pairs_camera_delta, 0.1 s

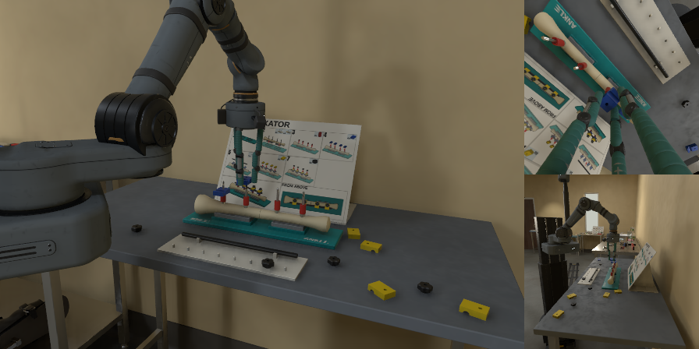R -46 9 1064, -2 97 26, -37 23 -90, 35. Base. Camera 1273, 2 -97 -26

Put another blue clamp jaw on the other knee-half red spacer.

position x=+0 y=+5 z=+1 grip=-8 | base forward=+0 left=+0 turn_left=+0.0
